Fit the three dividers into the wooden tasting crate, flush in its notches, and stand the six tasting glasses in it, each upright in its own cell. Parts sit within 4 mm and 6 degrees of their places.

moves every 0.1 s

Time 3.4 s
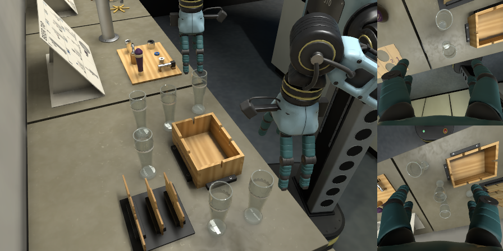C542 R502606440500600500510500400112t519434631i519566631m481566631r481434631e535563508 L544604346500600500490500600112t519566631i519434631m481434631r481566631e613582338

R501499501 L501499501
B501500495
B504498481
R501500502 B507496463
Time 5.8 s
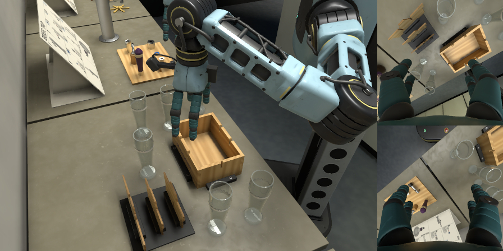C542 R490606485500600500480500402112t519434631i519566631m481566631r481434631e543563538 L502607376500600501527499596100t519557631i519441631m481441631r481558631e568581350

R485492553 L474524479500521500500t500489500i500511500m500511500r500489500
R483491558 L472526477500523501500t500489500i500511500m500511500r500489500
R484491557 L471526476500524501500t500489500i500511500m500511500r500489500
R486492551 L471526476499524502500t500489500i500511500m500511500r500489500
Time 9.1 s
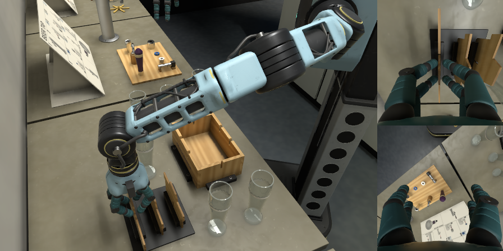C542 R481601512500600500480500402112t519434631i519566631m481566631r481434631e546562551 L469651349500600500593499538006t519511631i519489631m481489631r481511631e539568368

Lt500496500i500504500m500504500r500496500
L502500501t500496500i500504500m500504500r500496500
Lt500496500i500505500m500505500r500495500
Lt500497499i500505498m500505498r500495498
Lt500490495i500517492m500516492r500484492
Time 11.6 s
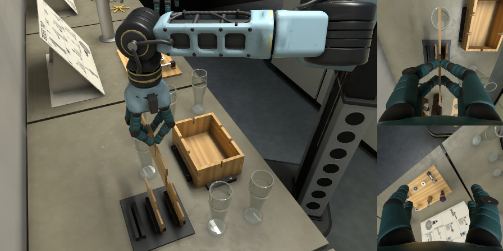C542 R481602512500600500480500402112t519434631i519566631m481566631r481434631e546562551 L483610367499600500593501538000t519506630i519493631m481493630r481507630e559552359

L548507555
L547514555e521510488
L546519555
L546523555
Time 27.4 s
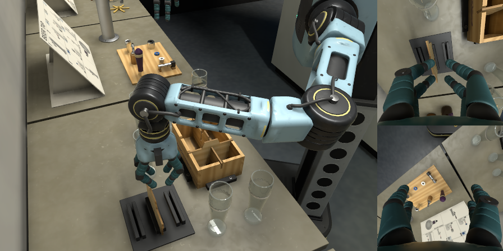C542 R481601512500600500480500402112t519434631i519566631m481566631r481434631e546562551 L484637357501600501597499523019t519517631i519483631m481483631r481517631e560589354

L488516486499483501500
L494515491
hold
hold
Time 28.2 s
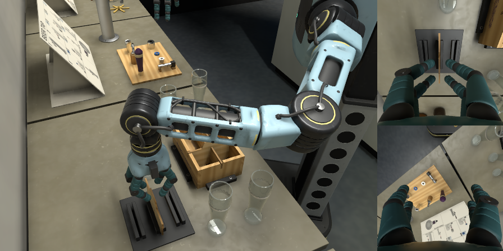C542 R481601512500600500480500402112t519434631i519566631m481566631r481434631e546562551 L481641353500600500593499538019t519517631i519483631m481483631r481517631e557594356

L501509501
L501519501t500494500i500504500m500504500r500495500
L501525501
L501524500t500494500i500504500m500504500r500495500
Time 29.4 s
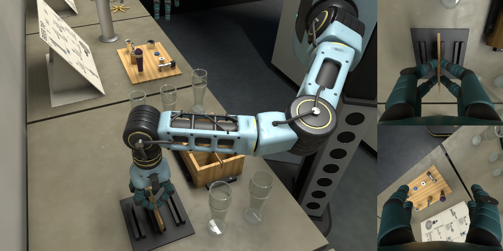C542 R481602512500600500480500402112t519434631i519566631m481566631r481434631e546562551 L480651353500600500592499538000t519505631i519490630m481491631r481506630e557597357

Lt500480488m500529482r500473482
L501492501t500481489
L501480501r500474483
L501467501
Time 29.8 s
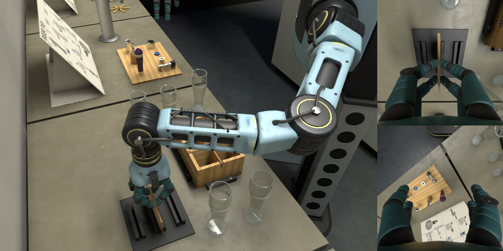C542 R481602512500600500480500402112t519434631i519566631m481566631r481434631e546562551 L480648353500600500592499538000t519505630i519491630m481491630r481505630e557596357

L501456501
L502459500
L502472500
L502486500
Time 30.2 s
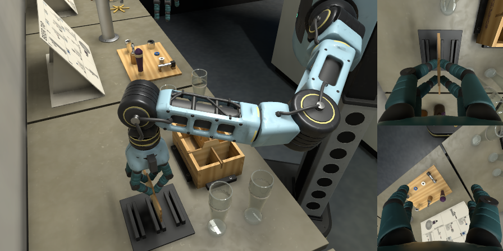C542 R481601512500600500480500402112t519434631i519566631m481566631r481434631e546562551 L480636353500600500592500539000t519504630i519491630m481491630r481505630e556593356

hold
hold
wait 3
L502499502
hold
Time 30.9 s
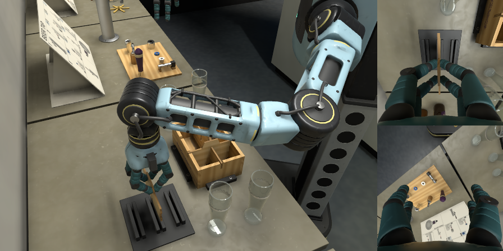C542 R481601512500600500480500402112t519434631i519566631m481566631r481434631e546562551 L480636353500600500592499539000t519504630i519491630m481491630r481505630e556593356

hold
hold
L507496509500507500500
L511493517500513500500
L516490525500519501500
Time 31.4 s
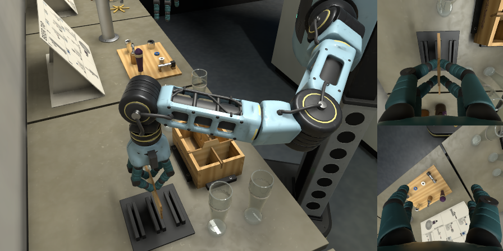C542 R481602512500600500480500402112t519434631i519566631m481566631r481434631e546562551 L481635356500600500594500533000t519504630i519491630m481491630r481505630e557592356

L518489530501522501500
L519488533501525500500
L519488533501525500500
L519488533501526499500
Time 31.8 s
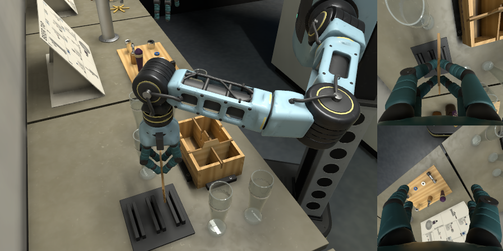C542 R481601512500600500480500402112t519434631i519566631m481566631r481434631e546562551 L486632365499600500600501508000t519504630i519491630m481491630r481505630e562586353

L520488533501526499500
L520487534501526500500
L520487533501525500500
L520487533501525500500m500529481
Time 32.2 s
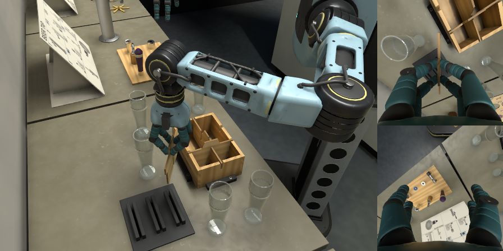C542 R481602512500600500480500402112t519434631i519566631m481566631r481434631e546562551 L492628376500600500598500479000t519504630i519491630m481491630r481505630e565580351

L520488533501525500500
L519489533501526500500
L519491533501526500500
L519493533501526500500
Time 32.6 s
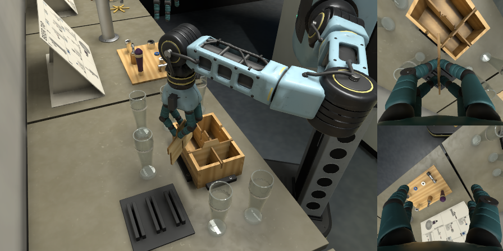C542 R481601512500600500480500402112t519434631i519566631m481566631r481434631e546562551 L497625387499600500588501452000t519504630i519491630m481491630r481505630e565578351

L520495533501525500500
L520497533501525500500
L519498533501525500500
L519498532501525500500
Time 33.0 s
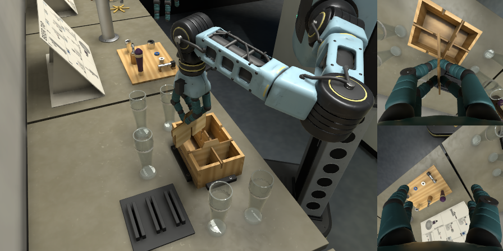C542 R481601512500600500480500402112t519434631i519566631m481566631r481434631e546562551 L503624398499600501571501429000t519504630i519491630m481491630r481505630e564582352

L519499532500525500500
L519500532500525500500e487520508
L518504531500524500500e487516508
L514515525501519500500
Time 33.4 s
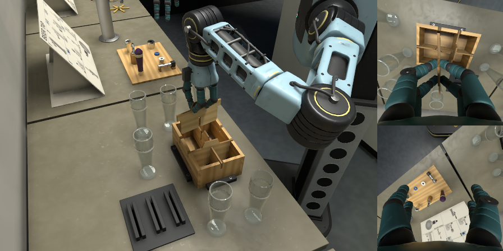C542 R481601512500600500480500402112t519434631i519566631m481566631r481434631e546562551 L509624408500600501548501413000t519504630i519491630m481491630r481505630e560589354

L510523517501513500500t500482490
L506521509
hold
hold
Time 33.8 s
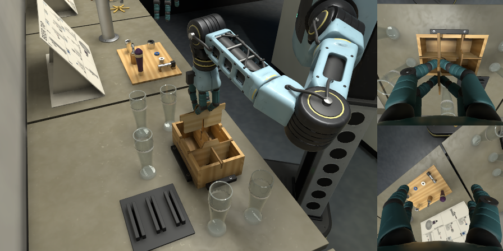C542 R481601512500600500480500402112t519434631i519566631m481566631r481434631e546562551 L511630412500600502538502408000t519505630i519491630m481491630r481505630e560590354

hold
hold
L501506499500501500500
L501513498500502500500
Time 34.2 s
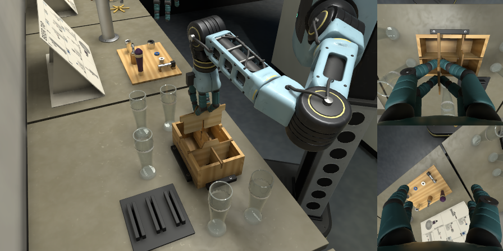C542 R481601512500600500480500402112t519434631i519566631m481566631r481434631e546562551 L511632412500600502538502407000t519505630i519491630m481491630r481505630e560590354

L501517498
L501517499
L501520500
L501523500
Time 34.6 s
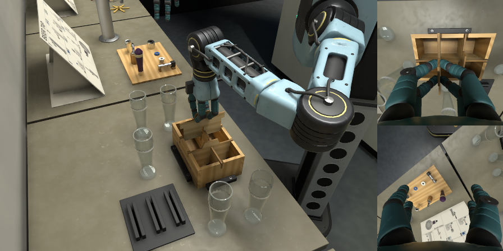C542 R481601512500600500480500402112t519434631i519566631m481566631r481434631e546562551 L510638412500600502536502407000t519505630i519491630m481491630r481505630e561590354

L502525500i500529481m500529480r500475484
L502524500
L502522501
L502521501
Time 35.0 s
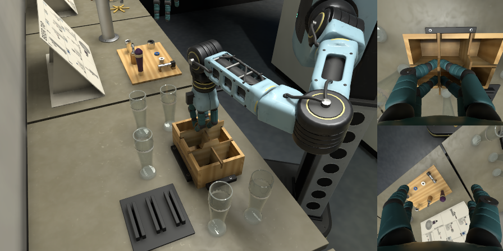C542 R481601512500600500480500402112t519434631i519566631m481566631r481434631e546562551 L510646412500600502536502407000t519505630i519491630m481492630r481505630e562591354

L502519501
L502517501
L502511501
hold
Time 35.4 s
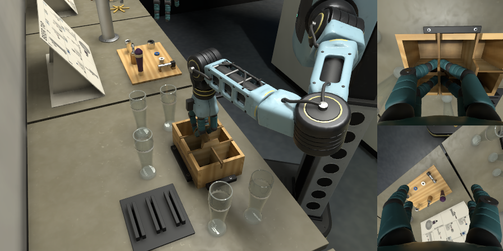C542 R481601512500600500480500402112t519434631i519566631m481566631r481434631e546562551 L511651412500600502536502407000t519505630i519491630m481492630r481505630e562593354

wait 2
Lt500486493i500523487m500522487r500480489
L501502500t500495498i500508497m500508497r500493497
L501501500t500501500i500499500m500499500r500501500
L501497501t500503500i500497500m500497500r500503500
L501481501t500505500i500495500m500495500r500505500
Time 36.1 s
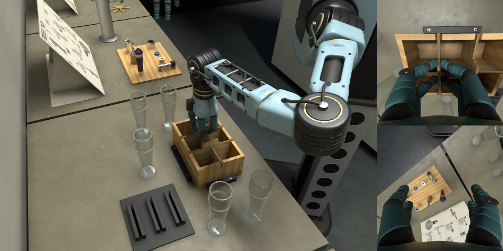C542 R481602512500600500480500402112t519434631i519566631m481566631r481434631e546562551 L511651412500600502536502407003t519507631i519488630m481489630r481508630e562593354

L499463503i500498500m500498500r500502500
L492454511499494500500t500509500i500492500m500492500r500508500
L483454522499488500500t500520500i500481500m500481500r500519500e467528525
L474457532499484500500t500523501i500479501m500479501r500524501e454525533
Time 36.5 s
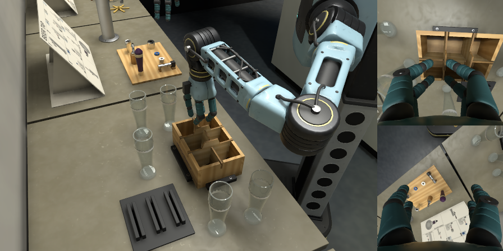C542 R481601512500600500480500402112t519434631i519566631m481566631r481434631e546562551 L507637415500600502544502410031t519523631i519476631m481477631r481521631e558596356

L469459537499482500500t500517500i500485500e447513539
L467463539499480500500i500493500m500492500e447497539
L467467540499479500500e451486538
L467474541499479500500i500499500e456482538
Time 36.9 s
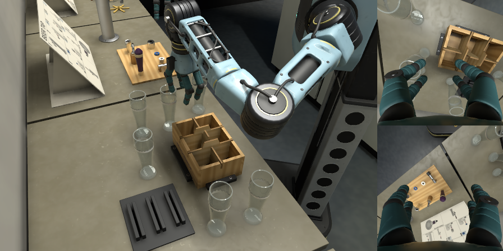C542 R481602512500600500480500402112t519434631i519566631m481566631r481434631e546562551 L496626427501600501562500422053t519535631i519466631m481465631r481534631e541598368

L467482540499480500500e462481537
L472496534499483501500e472484530
L479508525500487501500e482488521
L488510515500491501500
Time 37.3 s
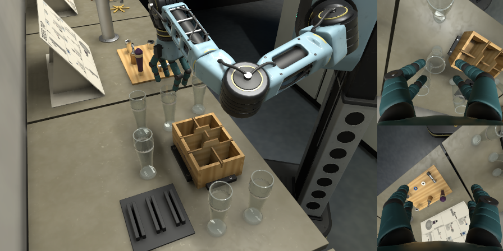C542 R481602512500600500480500402112t519434631i519566631m481566631r481434631e546562551 L487624438501600500576499435054t519535631i519465631m481465631r481535631e530592379

L495507507
hold
hold
hold
hold
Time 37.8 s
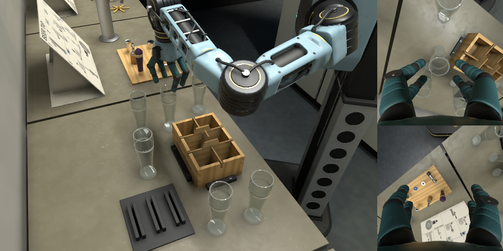C542 R481601512500600500480500402112t519434631i519566631m481566631r481434631e546562551 L486626439501600500578499437054t519535631i519465631m481465631r481535631e529591380

hold
L500512500
L499522500t500495500i500505500m500505500r500495500
L499526500
L500521500t500495500i500505500m500505500r500495500
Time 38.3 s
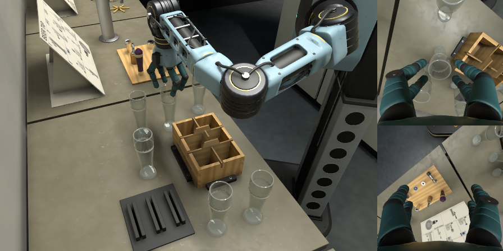C542 R481601512500600500480500402112t519434631i519566631m481566631r481434631e546562551 L485631439501600500577499437047t519532631i519468631m481468631r481532631e530593380

L501513500t500495500i500505500m500505500r500494500
Lt500495500i500505500m500505500r500494500
Lt500495500i500505500m500505500r500494500
Lt500495500i500505500m500505500r500494500
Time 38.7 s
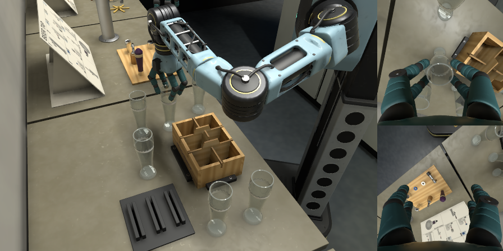C542 R481601512500600500480500402112t519434631i519566631m481566631r481434631e546562551 L485635439501600500577499437036t519526631i519474631m481473631r481526632e531595379

Lt500495500i500505500m500501500r500497500
Lt500495500i500501500r500499499
Lt500497499i500507498m500508498r500492497
Lt500494497i500513496m500514496r500486495
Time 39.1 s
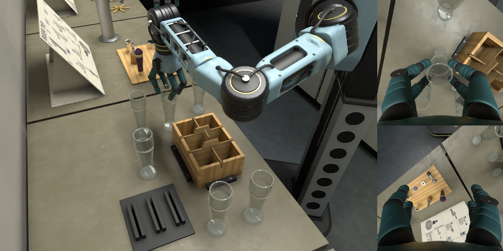C542 R481601512500600500480500402112t519434631i519566631m481566631r481434631e546562551 L485635439501600500577499437031t519522631i519475631m481474631r481524631e531595379

Lt500493498i500515496m500516496r500485496
Lt500493498i500513496m500514496
L502492501
L501481501
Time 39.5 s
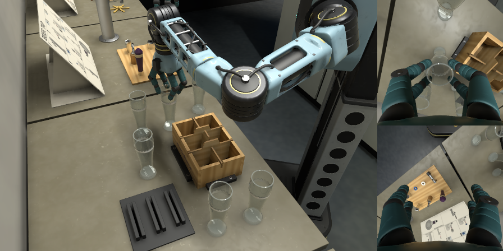C542 R481602512500600500480500402112t519434631i519566631m481566631r481434631e546562551 L485634439501600500577499437029t519522631i519477631m481476631r481524631e531595379

L501467501e495485502
L501456501e493474502
L501458500i500513496r500485496e494473501
L502471500t500491498i500515496m500515496r500483495e496481501
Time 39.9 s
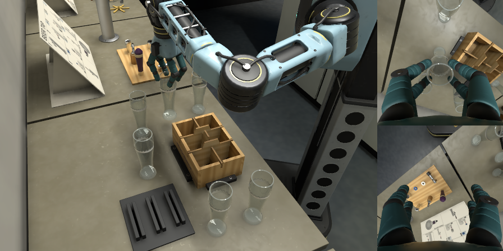C542 R481601512500600500480500402112t519434631i519566631m481566631r481434631e546562551 L485621439500600500577500437029t519522631i519477631m481476631r481524631e529588379

Lt500490497i500517495m500517495r500481494
Li500518494m500518494r500480493
hold
hold
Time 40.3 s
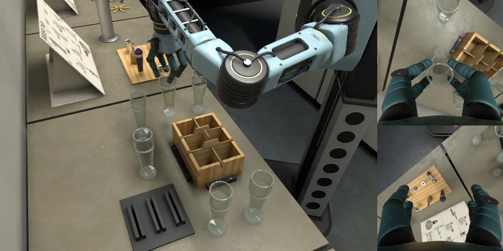C542 R481602512500600500480500402112t519434631i519566631m481566631r481434631e546562551 L485620438501600500577499437028t519521630i519477631m481476631r481523631e529586379

L509487494500496500500e504489492
L517475487500492500500e508479485
L527467477500487500500e517474473
L535466471500483500500
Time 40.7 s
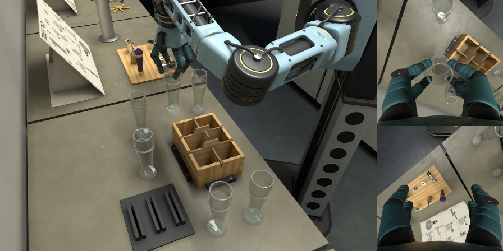C542 R481602512500600500480500402112t519434631i519566631m481566631r481434631e546562551 L490612434500600500583500444028t519521630i519477631m481476631r481523631e531581375

L541470466500480499500
L543475463500478499500
L544478462500478499500
L544480462499478499500
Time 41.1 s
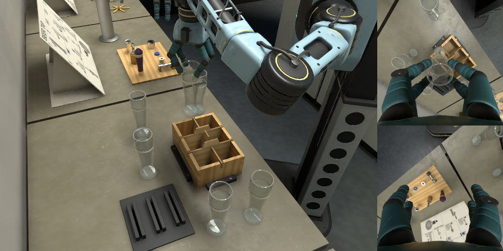C542 R481602512500600500480500402112t519434631i519566631m481566631r481434631e546562551 L504604422500600501594501465028t519521630i519477631m481476631r481523631e542577364

L545481463499478498500
L544483464499478498500
L538490469500481498500
L530501475500485499500
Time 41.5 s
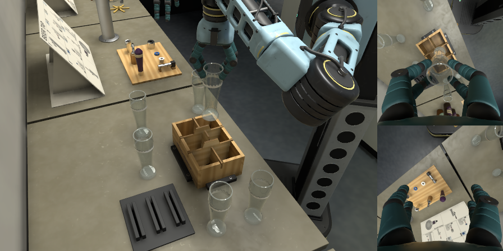C542 R481601512500600500480500402112t519434631i519566631m481566631r481434631e546562551 L517600411500600501599500488028t519521630i519477631m481476631r481523631e557575354

L520518485500490499500
L511534492t499491497r501481494
L505547498
L502553500
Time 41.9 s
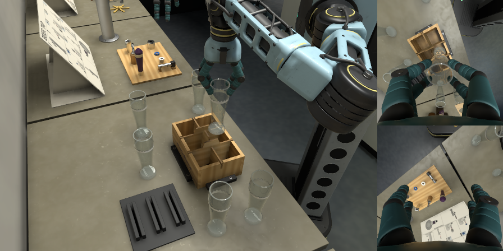C542 R481602512500600500480500402112t519434631i519566631m481566631r481434631e546562551 L520612408501600501600499494028t519521630i519477631m481476631r481523631e566575351

L502553501
L502549500
L503542501
L502534500
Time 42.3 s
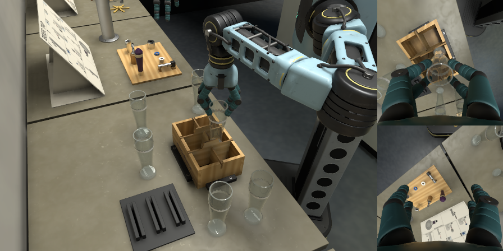C542 R481601512500600500480500402112t519434631i519566631m481566631r481434631e546562551 L520628408502600501600498494028t519521630i519477631m481476631r481523631e570576350

L502524501
L501516501
hold
hold
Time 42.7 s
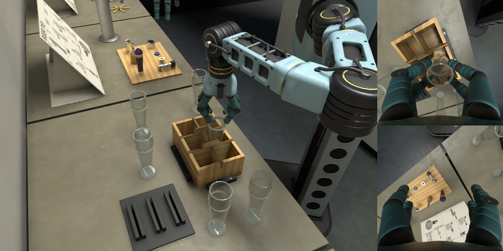C542 R481601512500600500480500402112t519434631i519566631m481566631r481434631e546562551 L520633408501600501600499494028t519521630i519477631m481476631r481523631e570576350

hold
L501501500
L501501500
hold
Lt500495499i500509498m500509498r500490498
Lt500500501i500499500m500499500r500499500
L501500500t500502500i500498500m500498500r500502500
L501499500t500504500i500496500m500496500r500504500
L501488500
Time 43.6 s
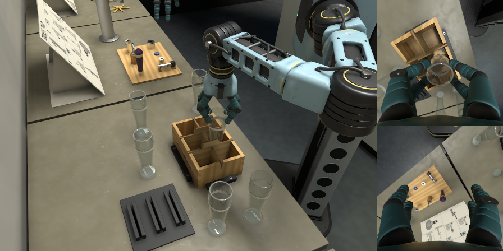C542 R481602512500600500480500402112t519434631i519566631m481566631r481434631e546562551 L521633408501600501600499494034t519524631i519474631m481473631r481526631e570576350

L501470501
L505463491499498500500t500508500i500492500m500493500r500508500
L513471473499493500500t500508500
L520484455499489500500t500507500e553489493
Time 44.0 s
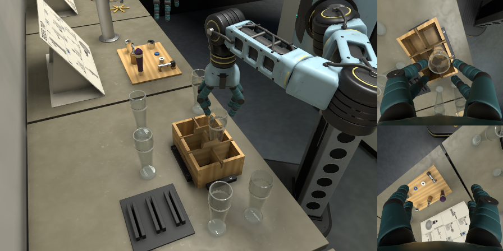C542 R481602512500600500480500402112t519434631i519566631m481566631r481434631e546562551 L521624405501600500600499497047t519531631i519468631m481468631r481532631e573575349

L524492444500486500500e568488495
L525495440500486500500e570491500
L526496440500485500500e566493506
L526497440499485500500
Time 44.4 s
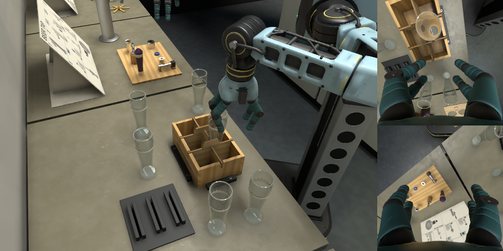C542 R481601512500600500480500402112t519434631i519566631m481566631r481434631e546562551 L529622386500600501599499512053t519534631i519466631m481466631r481534631e596571349

L525497440499485500500
L526497439499485500500
L526497439499485500500
L524503445499486500500e531498514
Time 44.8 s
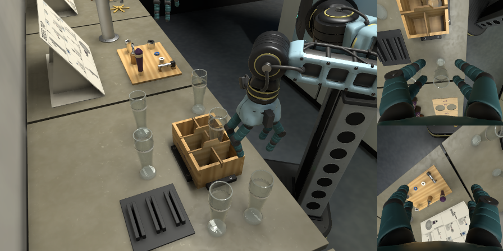C542 R481601512500600500480500402112t519434631i519566631m481566631r481434631e546562551 L537621367500600501596500529053t519534631i519466631m481466631r481535631e613569354

L519512457499489500500e521501510
L513516472499493499500
L507512485
hold
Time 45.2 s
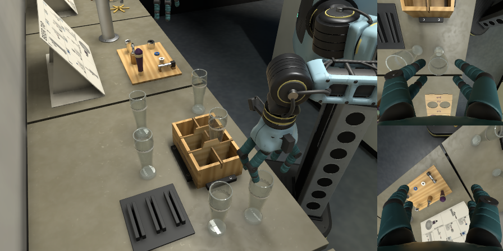C542 R481601512500600500480500402112t519434631i519566631m481566631r481434631e546562551 L542625355500600501593499538053t519534631i519466631m481466631r481535631e619570357

hold
hold
hold
L500512499
L500524498t500495500i500505500m500505500r500495499
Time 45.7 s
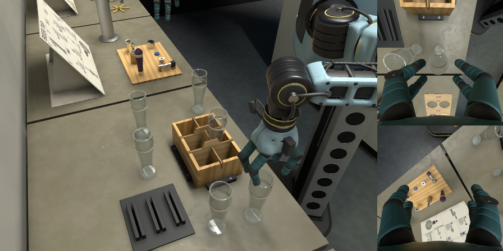C542 R481601512500600500480500402112t519434631i519566631m481566631r481434631e546562551 L542626354501600501592499538053t519534631i519466631m481466631r481535631e619570357

L500527498r500495499
L501522499t500495500i500505500r500495500
L501512500t500495500i500505500m500505500r500495500
Lt500495500i500505500m500505500r500496500
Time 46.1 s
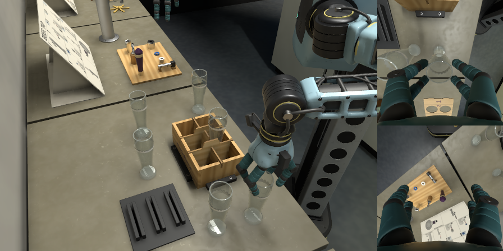C542 R481602512500600500480500402112t519434631i519566631m481566631r481434631e546562551 L542634354501600501592499538042t519529631i519471631m481471631r481529631e618569356

Lt500495500i500505500r500495500
Lt500496500i500505500m500505500r500495500
Lt499500500i500499500m500505500
Li500499500m500501500r500496500
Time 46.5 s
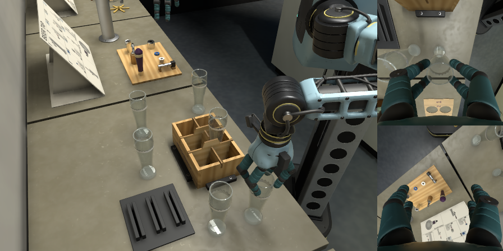C542 R481602512500600500480500402112t519434631i519566631m481566631r481434631e546562551 L542635354501600501592499538036t519525631i519473631m481475631r481524631e618569356

Lt500498499i500504499m500503499r500497499
Lt500492499i500511498m500509498r500491498
Lt500490497i500515496m500514496r500488496
Lt500492498r500489497
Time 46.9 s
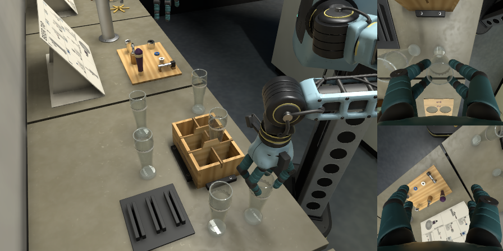C542 R481602512500600500480500402112t519434631i519566631m481566631r481434631e546562551 L542635354501600501592499538032t519523630i519475631m481476631r481522630e618569356

L501493501
L501481501
L501467501i500512497e503500501
L501456501e502502500
